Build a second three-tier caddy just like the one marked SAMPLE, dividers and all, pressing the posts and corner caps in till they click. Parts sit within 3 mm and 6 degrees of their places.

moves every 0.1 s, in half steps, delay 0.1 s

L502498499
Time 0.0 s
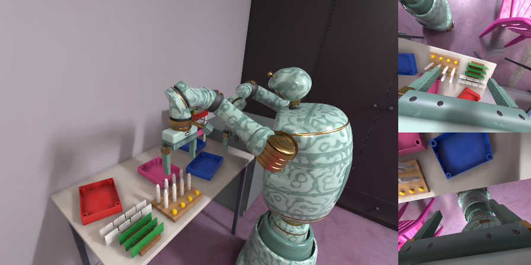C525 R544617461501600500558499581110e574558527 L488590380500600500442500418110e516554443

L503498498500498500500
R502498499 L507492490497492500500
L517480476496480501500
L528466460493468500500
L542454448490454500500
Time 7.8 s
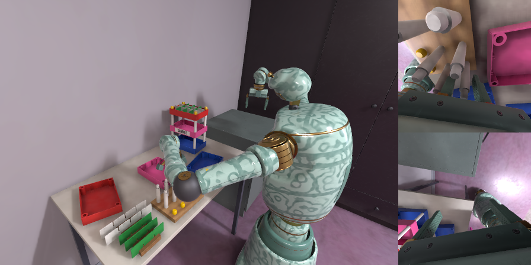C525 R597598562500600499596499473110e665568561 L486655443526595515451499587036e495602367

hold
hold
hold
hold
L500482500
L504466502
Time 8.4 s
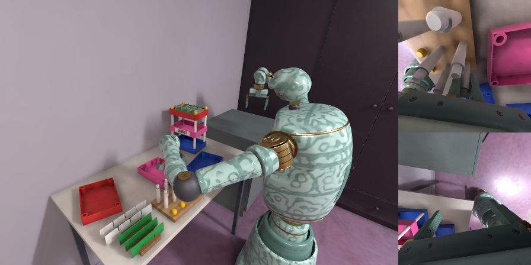C525 R597598562500600499596499473110e665568561 L486653443526595515451500587017e495601367

L515460511500502500500
L527462525500506500500
L545466542500514500500
L560466556499522498500
L570470563499526498500
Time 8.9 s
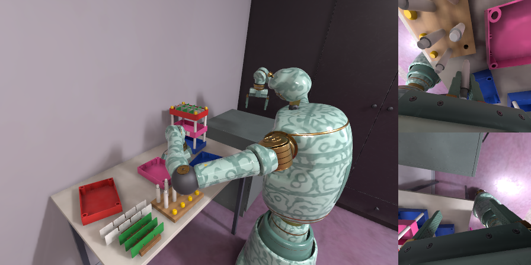C525 R597598562501600499596499473110e665568561 L494644450527596513458500591017e493599372

L573474568500528500500
L573476571500530500500
L571478572500532500500
L572484574500532500500
L571490575502532499500
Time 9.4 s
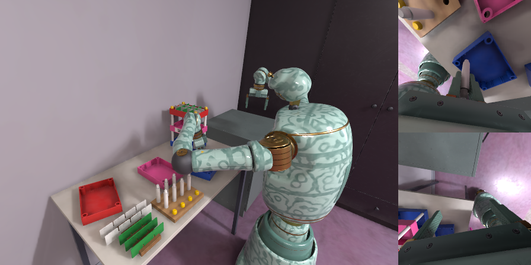C525 R597598562501600499596499473110e665568561 L513638469529596504485501599017e490597394

L571494575502530499500
L571498575501530502500
L569502576501530502500
L565508574502528499500
L558516567502524499500
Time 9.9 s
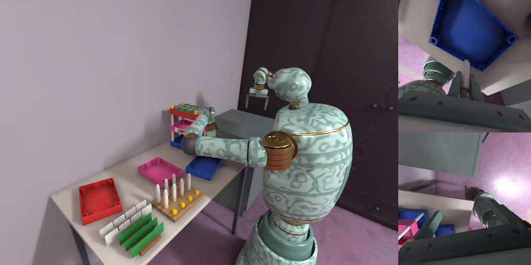C525 R597598562501600499596499473110e665568561 L532637490529596495514501599017e496594422

L549524558503520500500
L534528544503514500500
L520526528
L508516511
hold
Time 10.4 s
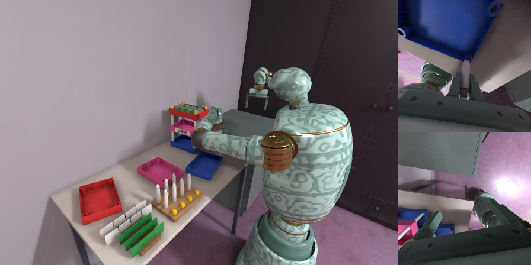C525 R597598562500600499596499473110e665568561 L541644502528596492527500596017e506595438

L502498499500500500500
hold
L500500500
L502504499
L504508499
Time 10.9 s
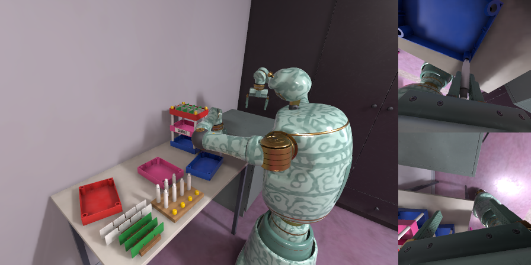C525 R597598562500600499596499473110e665568561 L541644502528596492527500596017e506596438

L504510499
L502510499
L499510498
L499510498
L500512500
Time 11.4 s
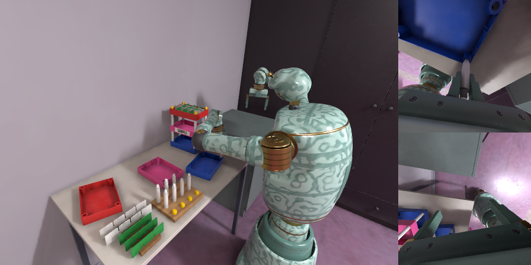C525 R597598562500600499596499473110e665568561 L542647502528596492527500596017e507597438

L500512500
L500510500
L500510500
L500510500
L500508500
